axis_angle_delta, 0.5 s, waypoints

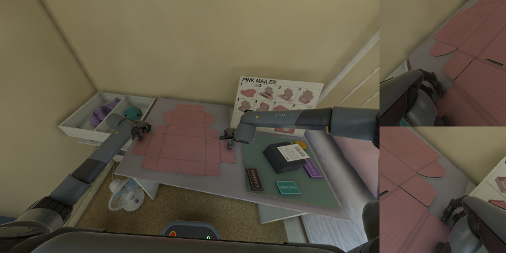R 557 -192 761, -5 1 -100, 100 -5 -5, 22, tips 17 20 107, 26 73 109, 6 44 75, -13 40 67. L 583 301 761, -6 1 -100, -97 25 6, 21, tips 17 -20 108, 26 -72 109, 6 -43 75, -13 -40 67. Base. Head 3 48. Camera 128 4 1363, 67 4 -74, 5 -100 0

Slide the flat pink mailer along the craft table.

right position: -2.7 0.0 -0.1; rotation: -0.14 -0.02 -0.99 2.3; gripper: 2.3; thumb: 0.0 -0.1 0.1; index: 0.0 0.0 0.0; middle: 0.0 0.0 -0.1; ring: 0.0 0.0 -0.1
left position: -0.7 -0.1 -0.1; rotation: 0.01 0.00 -1.00 2.3; gripper: 2.3; thumb: 0.0 0.1 0.0; index: 0.0 -0.1 0.0; middle: 0.0 0.0 -0.1; ring: 0.0 0.1 0.0
base: 0.0 0.0 0.0
head: 0.2 0.0
